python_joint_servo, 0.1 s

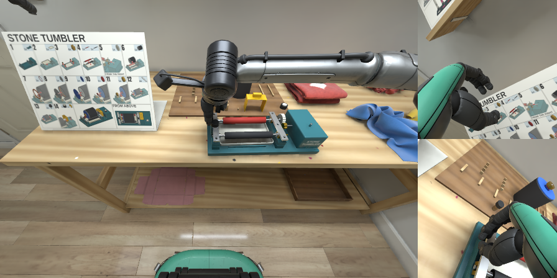R joints 116 29 -96 112 61 -81 86, 530 3 81, 0 2 -100, 100 1 0, 5, tips 16 35 122, 22 49 123, 8 61 128, -10 40 62, -21 39 56. L joints 147 76 -95 114 64 -73 49, 574 338 352, 48 9 -87, -86 -15 -49, 38, tips 15 -20 125, 24 -73 125, 6 -73 125, -10 -40 66, -21 -39 59. Torso joints 142. Base. Head 0 34. Camera 201 3 373, 65 0 -76, 0 -100 0
right.servo_j([2.021, 0.513, -1.670, 1.955, 1.072, -1.414, 1.503])
right.gripper.move(0.005)
right.move_thumb(0.016, 0.035, 0.122)
right.move_index(0.022, 0.049, 0.123)
right.move_middle(0.008, 0.061, 0.128)
right.move_ring(-0.010, 0.040, 0.062)
right.move_little(-0.021, 0.039, 0.056)
left.servo_j([2.557, 1.318, -1.661, 1.990, 1.115, -1.274, 0.856])
left.gripper.move(0.038)
left.move_thumb(0.015, -0.020, 0.125)
left.move_index(0.024, -0.073, 0.125)
left.move_middle(0.006, -0.073, 0.125)
left.move_ring(-0.010, -0.040, 0.066)
left.move_little(-0.021, -0.039, 0.059)
torso.move(0.142)
base.move(0.000, 0.000, 0.000)
head.move(0.001, 0.600)

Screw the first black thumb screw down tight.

right.servo_j([2.017, 0.336, -1.668, 1.813, 1.131, -1.753, 1.968])
right.gripper.move(0.000)
right.move_thumb(0.016, 0.041, 0.121)
right.move_index(0.023, 0.047, 0.123)
right.move_middle(0.006, 0.047, 0.121)
right.move_ring(-0.010, 0.040, 0.060)
right.move_little(-0.020, 0.039, 0.055)
left.servo_j([2.560, 1.315, -1.660, 1.993, 1.116, -1.279, 0.859])
left.move_middle(0.006, -0.074, 0.125)
base.move(0.000, 0.000, -0.002)
